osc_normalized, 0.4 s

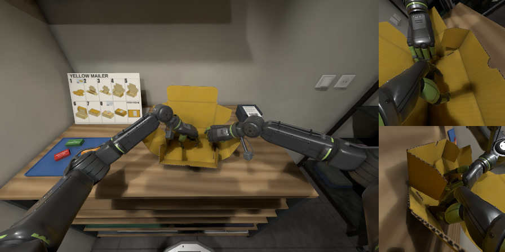R 535 -118 39, 50 2 -87, 2 100 3, 0, tips 14 38 124, 21 51 125, 3 50 126, -13 48 122, -27 86 109. L 517 -3 29, 0 0 -100, -17 99 0, 31, tips 16 -14 124, 15 -77 125, 6 -43 73, -10 -41 65, -21 -39 58. Base. Head 0 40. Camera 106 0 501, 77 0 -64, 0 -100 0

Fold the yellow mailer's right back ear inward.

[0.002, -0.001, -0.001, 0.000, 0.000, 0.000, 1.00, 0.000, 0.000, 0.000, 0.000, 0.000, 0.000, 0.000, 0.000, 0.000, 0.000, 0.000, 0.000, 0.000, -0.007, 0.000, -0.143, 0.227, 0.451, -0.014, 0.001, -0.118, 0.62, -0.004, 0.008, 0.005, -0.003, -0.006, 0.005, 0.000, 0.004, 0.010, 0.000, 0.006, 0.006, -0.002, 0.000, 0.005, 0.000, 0.000, 0.000, 0.000, 0.000]
